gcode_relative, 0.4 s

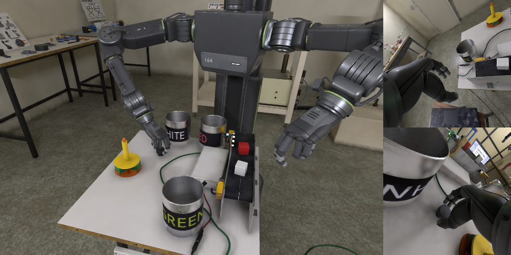R 411 -116 688, 0 0 -100, 9 100 0, 37, tips 12 13 105, 20 64 106, 5 63 105, -9 34 55, -18 33 50. L 548 340 902, 0 0 -100, -77 64 0, 44, tips 13 -11 104, 20 -68 106, 5 -68 105, -8 -34 55, -19 -34 49. Base. Camera 1010 344 1196, -77 -42 -48, -48 87 2

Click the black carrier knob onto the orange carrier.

T1 G91 G1 X0.0 Y0.0 Z0.0 A0.0 B0.0 C0.0 S12.3
T1 M100 (thumb) 0.1 5.5 0.0
T1 M100 (index) 0.0 -8.5 0.0
T1 M100 (middle) 0.0 -6.6 0.0
T2 G91 G1 X0.0 Y0.0 Z0.0 A0.0 B0.0 C0.0 S44.5
